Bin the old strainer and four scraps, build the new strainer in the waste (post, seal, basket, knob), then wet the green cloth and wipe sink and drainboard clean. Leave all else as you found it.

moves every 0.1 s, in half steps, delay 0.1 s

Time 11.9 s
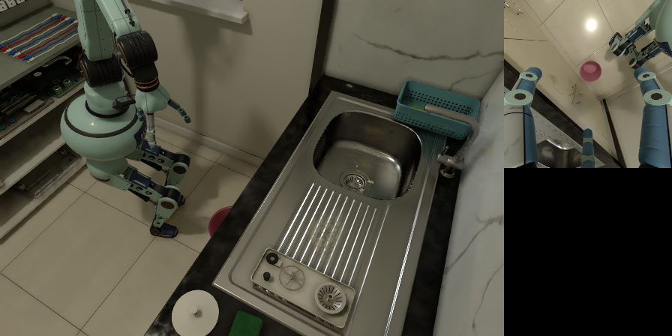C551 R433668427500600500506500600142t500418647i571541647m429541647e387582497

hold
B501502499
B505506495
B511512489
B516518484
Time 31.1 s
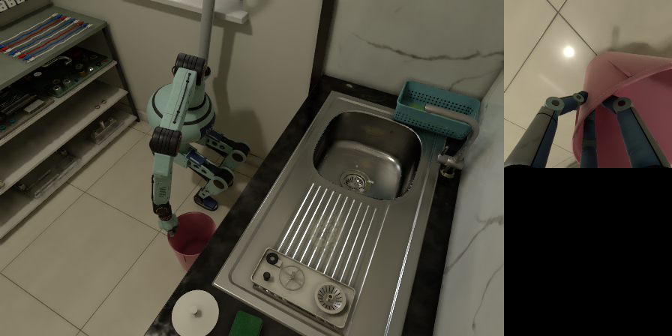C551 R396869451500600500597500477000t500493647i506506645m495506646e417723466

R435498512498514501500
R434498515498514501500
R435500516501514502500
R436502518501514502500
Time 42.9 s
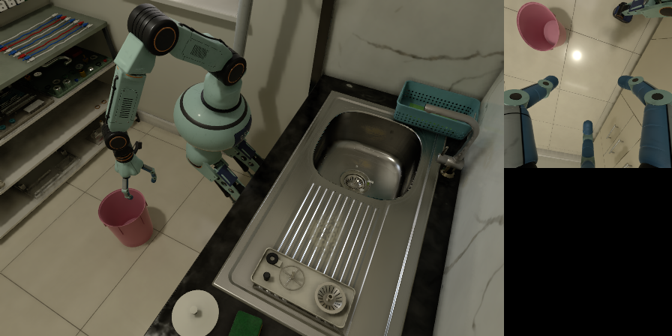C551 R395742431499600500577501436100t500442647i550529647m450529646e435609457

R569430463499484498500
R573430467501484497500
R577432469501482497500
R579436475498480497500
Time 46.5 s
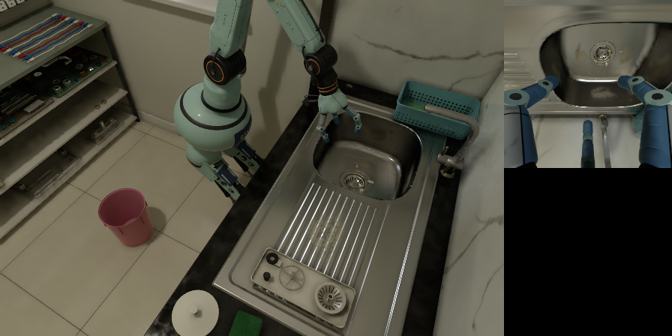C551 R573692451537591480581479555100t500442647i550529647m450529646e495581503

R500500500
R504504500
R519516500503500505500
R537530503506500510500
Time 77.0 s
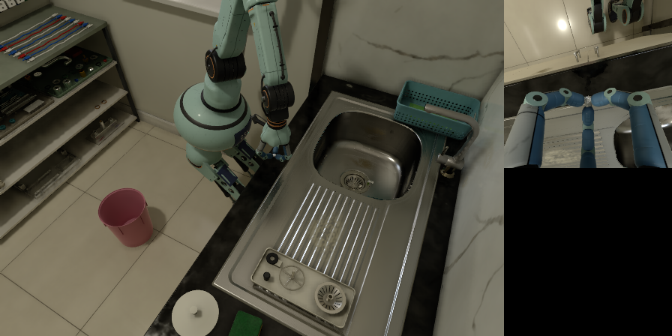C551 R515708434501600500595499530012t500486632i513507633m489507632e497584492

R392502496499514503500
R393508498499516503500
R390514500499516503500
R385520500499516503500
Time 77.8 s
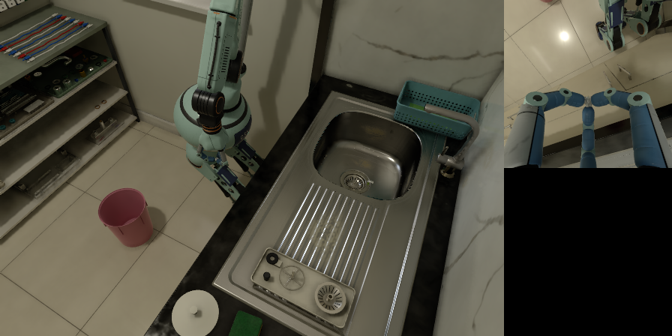C551 R467714435501600500600499507012t500486632i513507633m489507631e487583487

R400548517500516504500
R404554519499514503500
R408558521499514503500
R410560522499516503500m501499500
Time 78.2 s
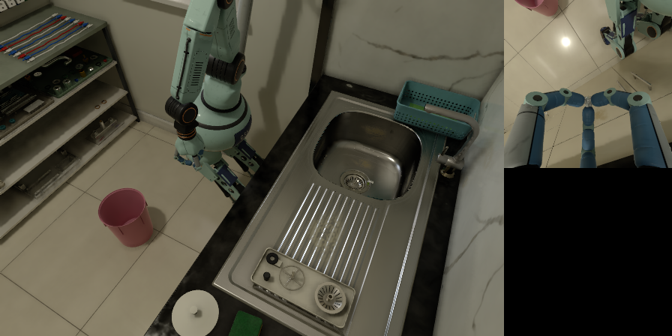C551 R446725439501600500600499495012t500486632i513507633m489507631e476587475

R411562524499516503500
R411562524501514502500
R409562523501514502500
R409560523499514503500
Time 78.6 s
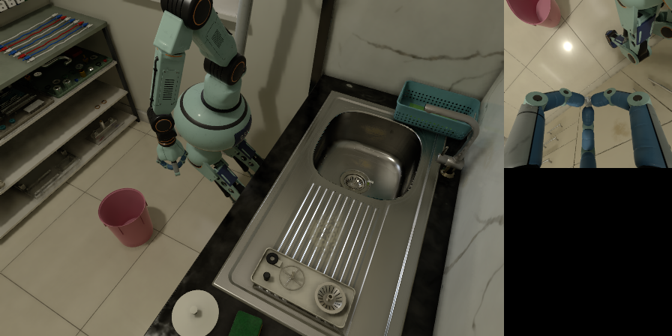C551 R426738444501600500599499484012t500486632i512507632m489507632e459595464

R411560527499516503500
R410562525501516502500
R409562523501514502500
R410566525499514503500
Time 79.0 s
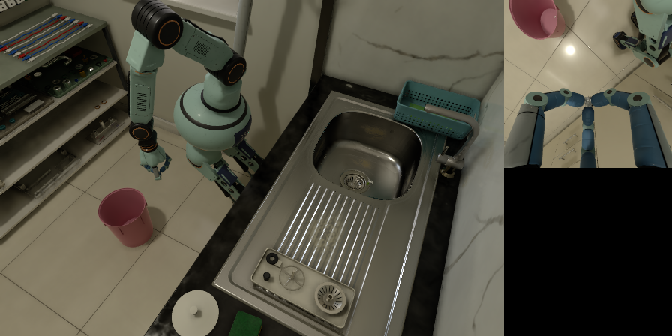C551 R406751449501600500596499472012t500486632i512507632m489507632e438606459

R415566529499514503500
R417568530501516502500
R417570532501516502500
R419568533499514503500
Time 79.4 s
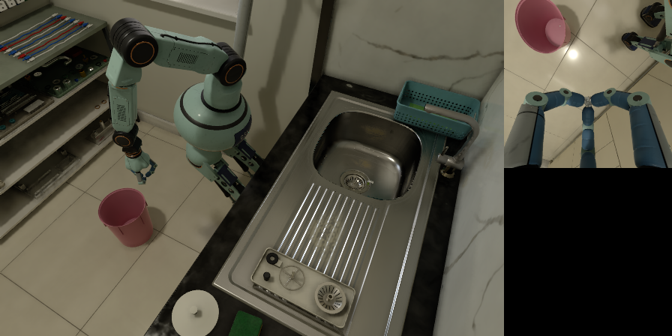C551 R387766456501600500592499461012t500486632i512507632m489507632e419620460

R420568535499512503500
R422570534499512503500
R425570534501512502500
R426572536501512502500
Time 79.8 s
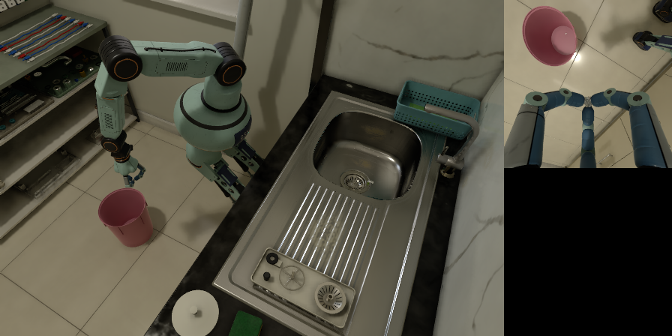C551 R370781464500600500588500452012t500486632i512507632m489507632e403636466

R426574541499512503500
R429576541498512501500
R432574539498512501500
R434574541501512502500
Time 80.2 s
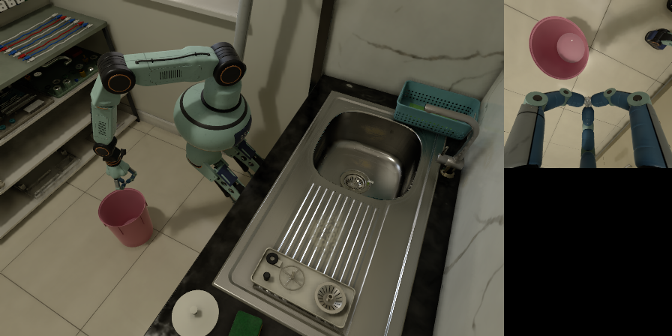C551 R354798472501600500583499445012t500486632i512507632m489507632e391654475

R435576542501512502500
R434578541499512503500
R434578541499512503500
R446560535499510503500
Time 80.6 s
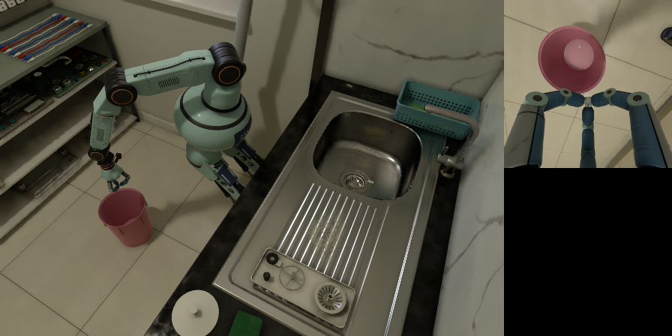C551 R339815482501600500578499437012t500486632i512507632m489507632e385675485

R464540525499508503500
R483518510
R497506502501500502500
hold
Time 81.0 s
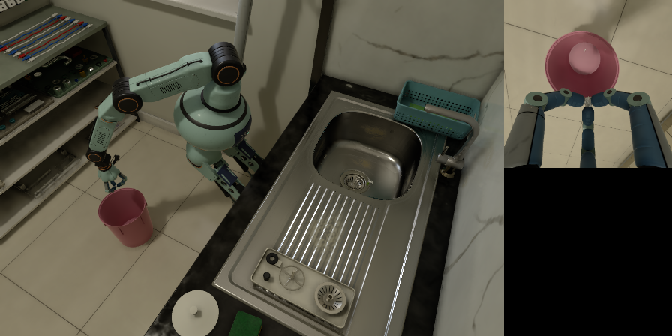C551 R333822486500600500575499434012t500486632i512507632m489507632e385690492

R500500500501500502500
hold
hold
Rt500502498i497497497
Rt500501499i499499499m501500500
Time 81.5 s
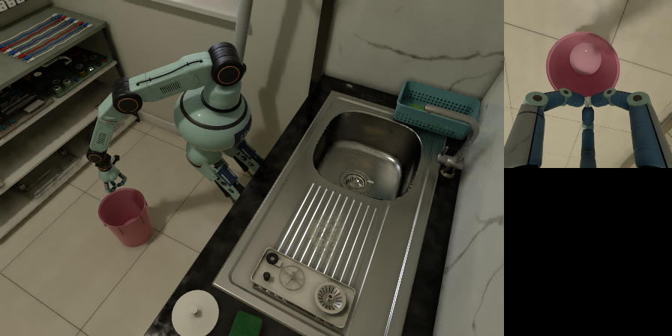C551 R333822486500600500575500434012t500486632i512507632m489507632e385689492

Rt500499500i501501500m499501500
Rt500497500i503502500m497502500
Rt500494500i505503500m495503500
Rt500493500i507504500m493504500
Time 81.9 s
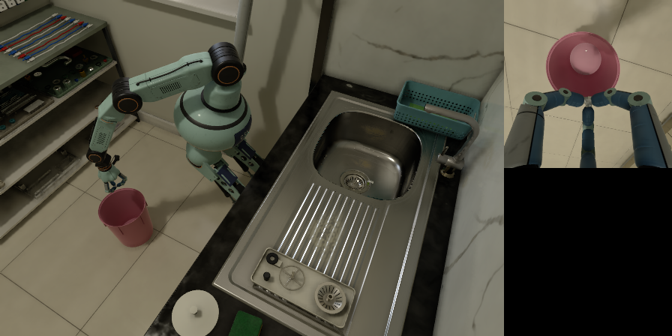C551 R333822486500600500575500434014t500485632i513507632m488507632e385689492

Rm494503500
hold
hold
Rt500499501
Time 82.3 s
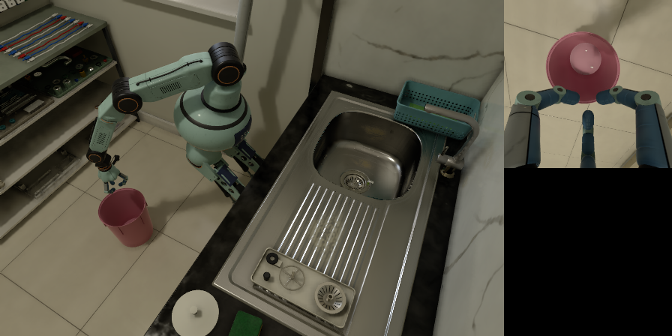C551 R333822486500600500575500434028t500478632i519511632m481511632e385689492

hold
hold
hold
hold
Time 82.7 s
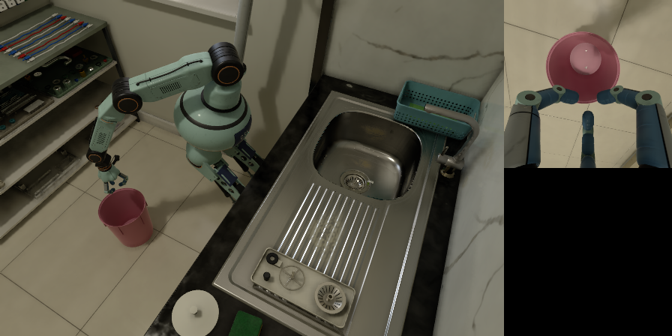C551 R333822486500600500575500434030t500477633i520511632m480511632e385689492

R515482491500496500500t500502499i499500500m501500500
R534462479500492500500t500504498i496498498m503498498
R555442467500488500500t500502499i499499499m501499499
R568430458499486498500t500503499i496498498m504498498
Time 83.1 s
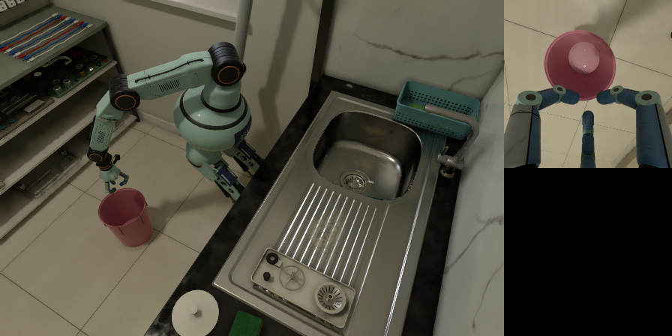C551 R336818484499600500577501436027t500479632i519511632m481511632e384682489

R572424456499486498500t500498501i501501501m499501501
R568426458502486499500t500501500i498499500m501499500
R568424458501484497500t500499501i501501502m499501502
R570424457501484497500
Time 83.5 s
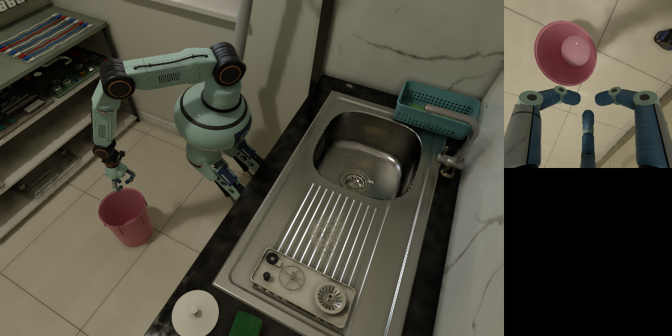C551 R352802475499600500583501444025t500479632i517510631m483510631e389660477

R570424457501484497500
R572424456499484498500
R575426461499486498500
R574428464501486497500
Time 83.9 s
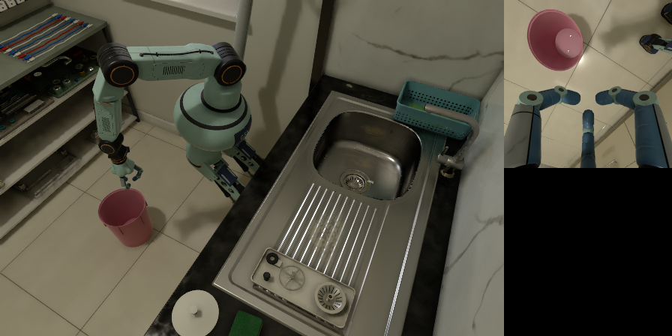C551 R367785465499600500589501455025t500479632i518510633m482511633e399641468

R577428465501484497500
R579430464499484498500
R581434467499482498500
R581436471501482497500
